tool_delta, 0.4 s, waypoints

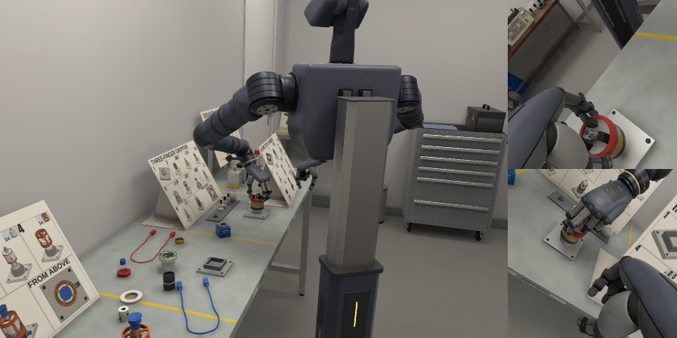R 230 506 1602, 0 100 1, -95 -1 30, 16, tips 15 25 124, 15 69 126, 7 43 74, -10 40 66, -21 39 60. L 29 552 1582, 0 100 0, -80 0 61, 54, tips 17 -12 125, 24 -81 126, 6 -81 125, -10 -43 56, -22 -42 51. Base. Camera 632, 1 26 96, 100 -2 0

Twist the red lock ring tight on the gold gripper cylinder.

R500500500t500501500i500499499m500500500r500500500l501500499 L499501500500500493502t500502500i500498500m500498500r500500500l501500500 B500500500
